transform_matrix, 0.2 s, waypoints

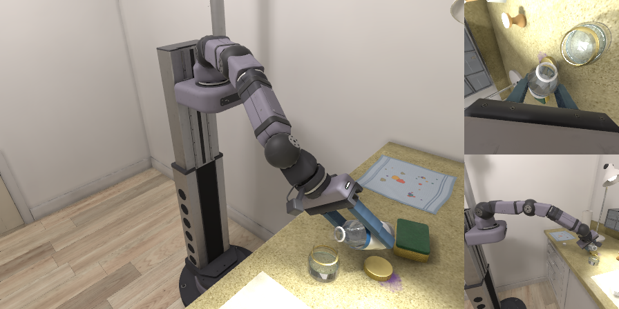R 756 -177 59, 65 32 -69, -74 8 -66, 57. Camera 914 -699 553, -65 58 -49, 69 72 -5
matrix: 0.156 -0.743 0.650 0.756 -0.945 0.080 0.318 -0.177 -0.289 -0.664 -0.690 0.059; gripper: 0.057

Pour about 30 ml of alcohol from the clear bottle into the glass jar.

matrix: 0.161 -0.733 0.661 0.756 -0.928 0.115 0.354 -0.176 -0.336 -0.671 -0.661 0.061; gripper: 0.047
